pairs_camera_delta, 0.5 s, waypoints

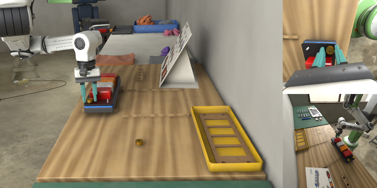R -204 16 1298, 3 94 34, -98 9 -18, 32. Base. Camera 533, -3 -94 -35

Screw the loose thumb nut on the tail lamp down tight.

position x=+0 y=+0 z=+0 rotation rx=-0.3 ry=-17.2 rz=-6.4 grip=-32 | base forward=+0 left=+0 turn_left=+0.0
